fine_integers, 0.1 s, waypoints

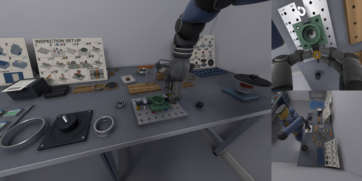R 456 -183 61, 0 0 -100, 98 -22 0, 18, tips 0 -23 159, 15 17 160, -15 18 161. Base. Head -3 34. Camera 141 -9 316, 83 -4 -56, -5 -100 0
45553,-18261,6079,-24538,-19600,49,1788,0,-2310,15894,1517,1678,16029,-1517,1779,16051,0,0,0,-527,5943

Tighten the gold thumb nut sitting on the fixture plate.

45513,-18252,6060,-24538,-19600,55,220,0,-1795,15642,1517,1605,15875,-1517,1481,15900,2,5,0,-529,5943
